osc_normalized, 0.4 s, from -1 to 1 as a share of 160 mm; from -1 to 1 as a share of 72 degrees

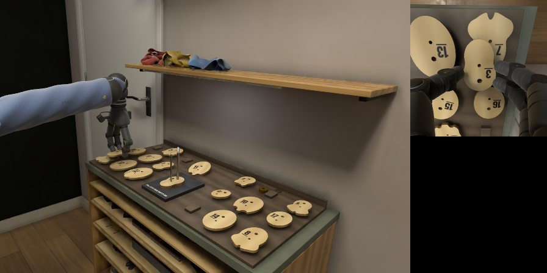R 910 -108 52, 2 0 -100, 31 95 1, 46, tips 0 -35 176, 15 34 178, -15 35 178. Base. Camera 124 -931 441, 84 47 -28, 50 -86 4

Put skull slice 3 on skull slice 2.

[0.000, 0.000, 0.000, 0.000, 0.000, 0.000, 0.59, 0.000, 0.000, 0.000, 0.000, 0.000, 0.000, 0.000, 0.000, 0.000, -0.410, 0.108, -0.001]
